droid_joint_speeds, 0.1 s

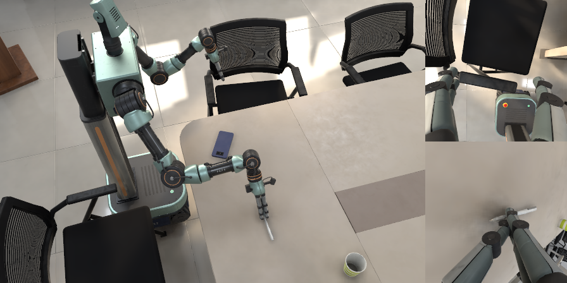R joints 18 40 82 5 -94 76, 497 -620 12, 5 -56 -83, 6 -83 56, 0, tips 0 23 142, 12 25 158, -12 23 157. L joints 21 0 107 0 -113 90, 542 237 46, 26 0 -97, 0 -100 0, 126, tips 0 75 145, 12 -74 147, -12 -74 147. Torso joints 594. Camera 170 -1320 1477, 12 60 -79, 97 -25 -4

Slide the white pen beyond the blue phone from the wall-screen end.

[0.02, -0.03, -0.03, -0.04, 0.01, -0.01, 1.00, 0.000, -0.020, 0.010, 0.000, 0.000, 0.000, 0.000, 0.000, 0.000, 0.00, 0.00, 0.00, 0.00, 0.00, 0.00, 0.00, 0.000, 0.000, 0.000, 0.000, 0.000, 0.000, 0.000, 0.000, 0.000, -0.001]
